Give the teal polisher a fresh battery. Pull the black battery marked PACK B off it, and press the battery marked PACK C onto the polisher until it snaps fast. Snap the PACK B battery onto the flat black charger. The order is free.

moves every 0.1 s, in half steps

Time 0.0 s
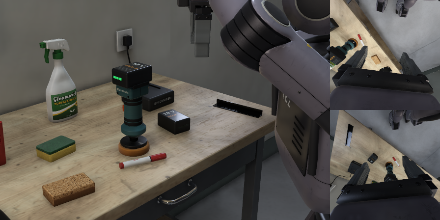C521 R540551554500600500502500400094e594531588 L517559485500600499503499400094e533537422

hold
R490506501495506503500 L497506505503502503500
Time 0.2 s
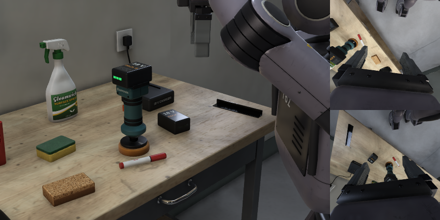C521 R540551554499600500501500400094e594531588 L517559485500600500503500400094e533537422

R475514500486514512500 L492514510506506507500e499498490
R455526501476524520500 L486522518507512513500e502496483
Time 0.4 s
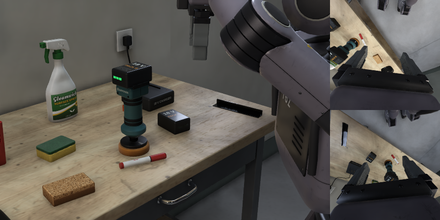C521 R537553554494600494495493400094e594532589 L516561486497600502500502400094e532537421

R438534501468532527500 L481530523511516518500e497500480
R427540504461538533500 L474538529516518523500e488510476
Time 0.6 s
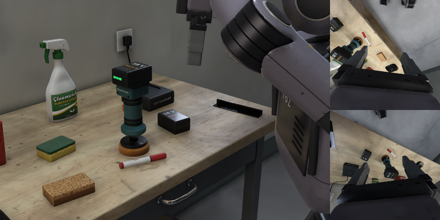C521 R530557554482597483484480403094e594537593 L514565489489599507493506400094e532536419

R421540506457542536500 L470546535519522526500
R419540506458544537500 L468548537519524528500
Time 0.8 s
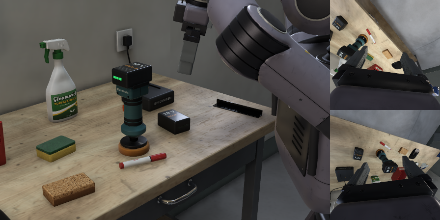C521 R521562555466590472473462411094e595546599 L511570493481597515483512402094e530538416

R418538509458544537500 L471550538520524530500
R428532508463538532500 L473544534517522527500e476534479
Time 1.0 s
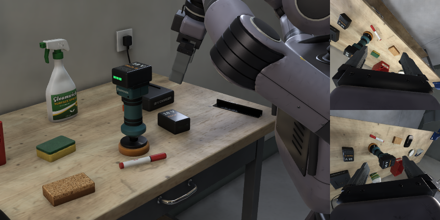C521 R513566556450579466466445423094e593557605 L508575497472593524473517405094e528541414

R446524506471530524500 L480534526513516519500
R456518505480526518500e485562514 L483526521512514515500
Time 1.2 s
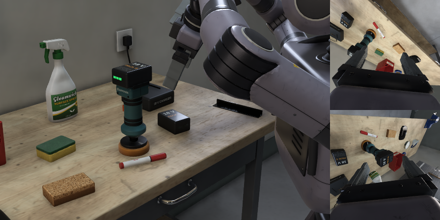C521 R507568556441572464463436433094e590569608 L505578500468590530467519407094e526545412

R459516502481524515500e519514501 L485524520510512516500
R462516504484526510500e529494499 L486524518510512516500
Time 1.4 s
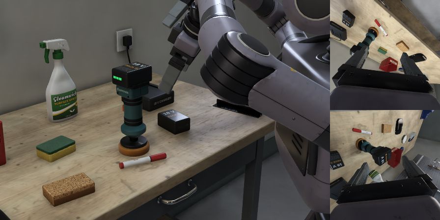C521 R504569557435568465462431438094e591571608 L504580501465587534463520409094e525546411

R466514504487528505500e506496499 L488522518510512514500
R466514504490530501500e476510502 L486522518509512512500
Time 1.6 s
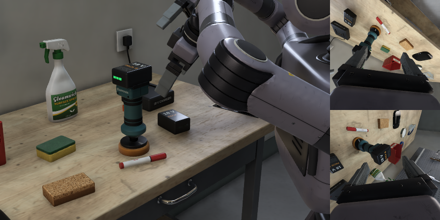C521 R500571557430564468458427446094e592571608 L503582503462584539458521412094e524548410

R468512504489532499500e462518504 L486522518510512514500
R468512506489532497500e475490498 L486522518510512514500
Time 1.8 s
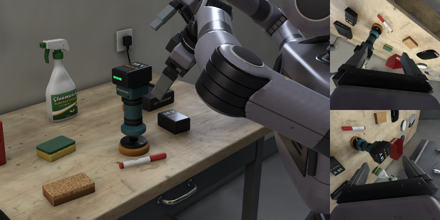C521 R496573558427563475450425457094e588573609 L501585506459580545451522415094e523550409

R474510503492530494500e503440489 L488522518510512514500
R477508498495528489500e511406479 L488522518510510514500
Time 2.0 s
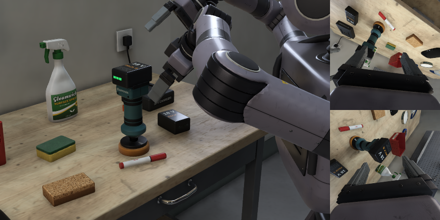C521 R493574558426565482443426464094e588567608 L500588508457576549447523418094e522552408

R479506497497528488500 L488522518510510514500
R477506498495530487500 L486522520510512514500
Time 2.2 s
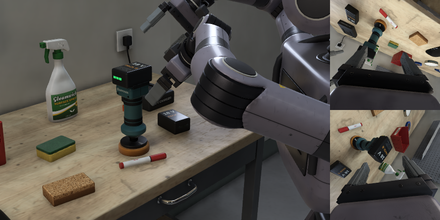C521 R491574558428568489436428472094e588556605 L498590510455572553443523421094e521554408

R473508499495540479500e475396449 L482530525513516519500
R470508497496552468500e450382426 L477540533517522525500
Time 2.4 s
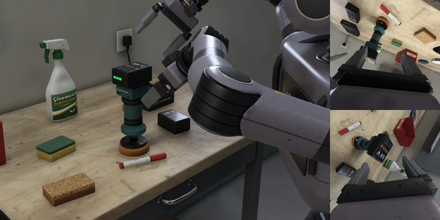C521 R489575558431572495430432480094e586546600 L497592512454567558438522425094e520558407

R471508493496556462500e432388410 L474548537519526528500
R475506490498556459500e415422418 L474548537520526530500
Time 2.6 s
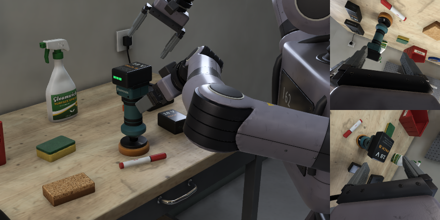C521 R485576557446583511416446502094e579533590 L493598517453556569427520435094e518564406

R477502491500554459500e400460432 L477546539520526532500
R479502491499554457500e392486441 L477546539522526530500
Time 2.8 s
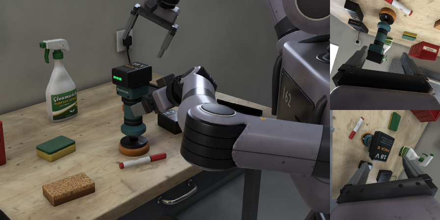C521 R483576556463591520411459519094e568528582 L491603521455545577419515443094e516571406

R481500488497554455500e392504441 L476546537522524530500
R482498486497552457500e391522445 L478544535519524528500
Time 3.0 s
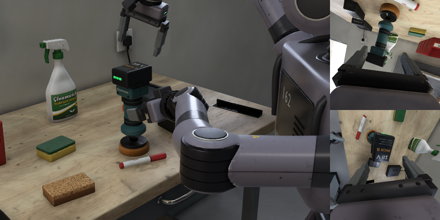C521 R481576555478595523411471534094e557528576 L489607524457537582414512450094e515581406

R486498487499544463500e399544462 L485536529514520523500
R489498490501536471500e407566482 L489526521511514518500e507568504
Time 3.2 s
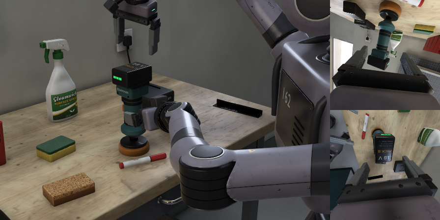C521 R479575553499597525416486552094e546532571 L487611528461527588409506458094e516589407

R493498496500526477500e424568492 L492520517510510514500e508564506
R497500503499516488500 L491518515509510512500e510554506
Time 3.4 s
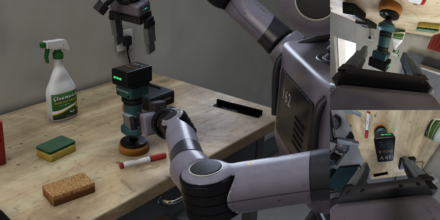C521 R479575552509597524420492559094e537540570 L486613530463522590408503462094e517595407

L493516512509510510500
L496510507506506507500
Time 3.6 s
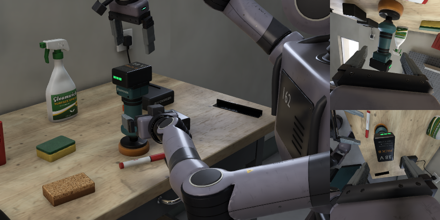C521 R479575553509597524420493560094e536541570 L485615531466518592406501465094e517600408

hold
hold
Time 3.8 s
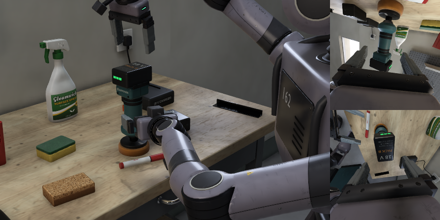C521 R479575553509597524420492560094e536541570 L485615531466517592406500465094e518601408

hold
R497520503497508497500 L489506521e504512524
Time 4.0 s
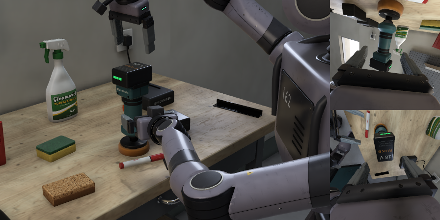C521 R479575553509597524420492560094e536541570 L485615531466517592406500465094e518601408

R493542506494516493500 L476512545500498500500e507518552
R492566510494518491500e489518505 L467520566e511518576
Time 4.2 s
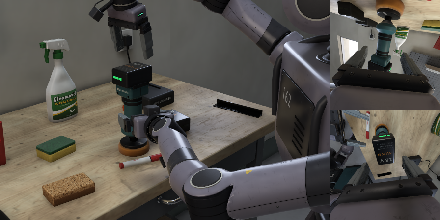C521 R478581554514597521425496566094e535543571 L482617537465518592406500465094e518603414

R496574509494516491500e495512505 L464522571500498502500e515510585
R501566506 L468518562e516502580
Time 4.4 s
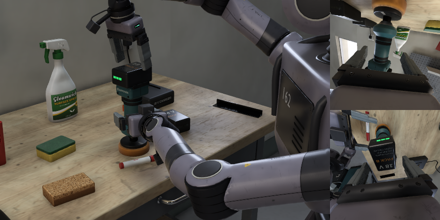C521 R478589554518597518428500570094e534545571 L478619545465517592407500465094e520604423

R501552504 L473514550500498500500e515490566
R503536503 L480510536e511484551
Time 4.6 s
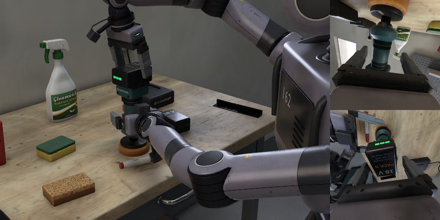C521 R478594555518597518428500570094e534546573 L476621550465517592407500464094e521603430

R502524501 L487504524500498500500e508486533
R502512500500502500500 L492502510
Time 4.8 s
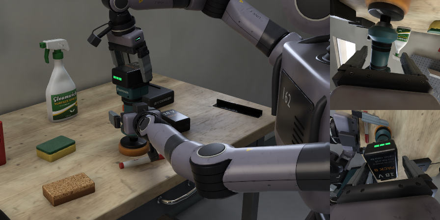C521 R478596555518597518428500570094e534547574 L475621552464517592407500464094e522601434

hold
hold
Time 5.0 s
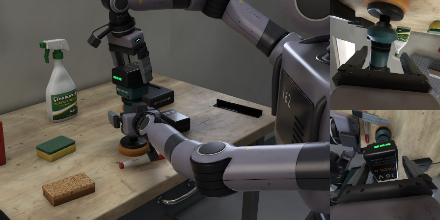C521 R478597555518597518429500570094e534547574 L475621552464517592407500463094e522601435

hold
R498500500500500500460
R498500500500500500460
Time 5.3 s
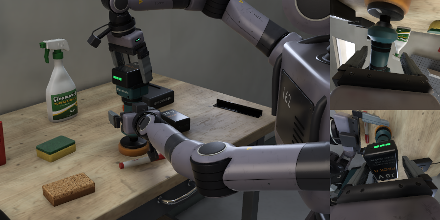C521 R478597555518597518429500570094e534547574 L475621552464517592407500463094e522601435

R500500500500500500460
hold
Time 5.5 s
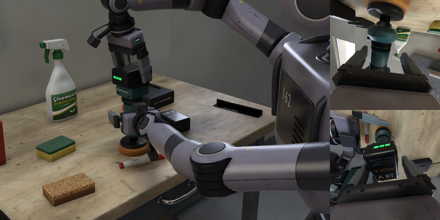C521 R478597555518597518429500570076e534547574 L475621552464517592407500463094e522601435

R500500500500500500460
R500500500500500500490
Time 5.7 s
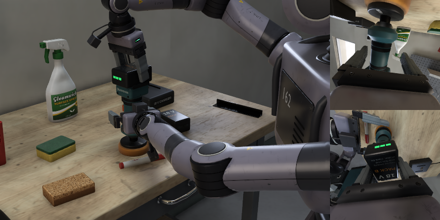C521 R478597555518597518429500570068e534547574 L475621552464517592407500463094e522601435

R500494500500500500490
R500484500500500500490
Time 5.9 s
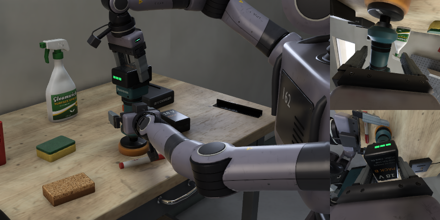C521 R478597555518597518429500570068e534547574 L475621552464517592407500463094e522601435

R498478490
R493476473
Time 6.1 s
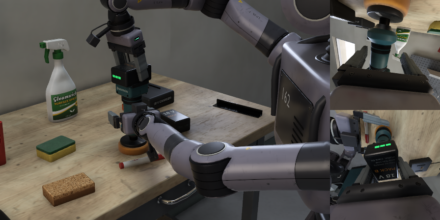C521 R478596555518597518429500570068e534547573 L474621552464518592407500463094e522601435

R493484465e487498481
R496492474e490506492
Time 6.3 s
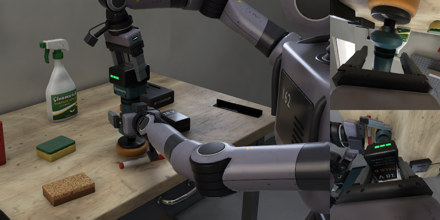C521 R477595550518597518429500570068e532547571 L474621552464517592407500463094e522601435

R499502490e496506499
R501504496e498504500
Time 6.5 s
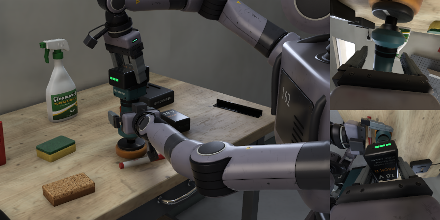C521 R477596550518597518429500570068e532548571 L474621552464517592407500463094e522601435

R501502498e500502500
Re502500500
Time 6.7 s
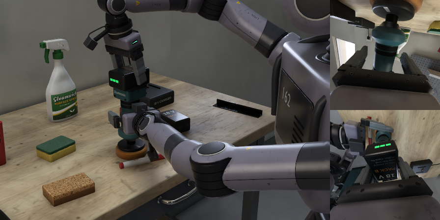C521 R477597550518597518429500570068e532548571 L475621552464517592407500463094e522601435

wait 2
L502498500500500500460
L502500500500500500460
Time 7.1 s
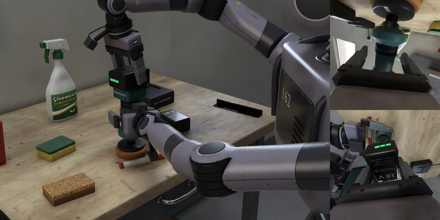C521 R477597550518597518429500570068e532548571 L475621552464517592407500463094e522601435

L500500500500500500460
hold
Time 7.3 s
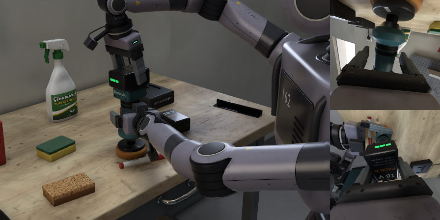C521 R477597550518597518429500570068e532548571 L475621552464518592407500463070e522601435

L502498500500500500460
L501498498500500500460
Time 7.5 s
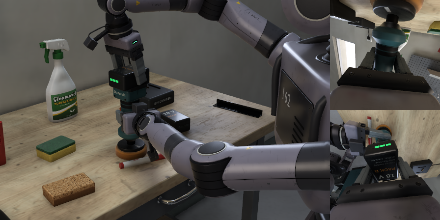C521 R477597550518597518429500570068e532548571 L475621552464518592407500463052e522601435

L501498498500500502490
R500486500 L501502498500500502490
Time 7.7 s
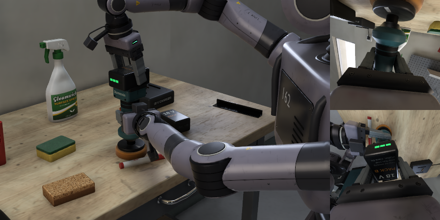C521 R477597550518597518429500570068e532548571 L475621552464517592407500463052e522601435

R500478500 L501504498500500500490
R500468500 L501506498
